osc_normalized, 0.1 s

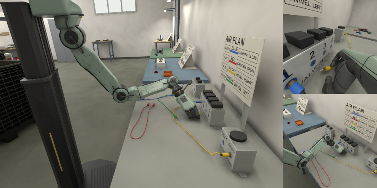R 734 -177 800, 46 -8 -88, -16 -99 1, 22, tips 22 28 129, 23 85 130, 8 53 89, -13 48 80. Base. Camera 200 -975 1343, 21 90 -38, 97 -25 -5

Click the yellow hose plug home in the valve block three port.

[-0.029, -0.002, 0.000, 0.000, 0.000, 0.000, 0.61, 0.000, 0.000, 0.000, 0.000, 0.000, 0.000, 0.000, 0.000, 0.000, 0.000, 0.000, 0.000, 0.000, 0.000, 0.000]
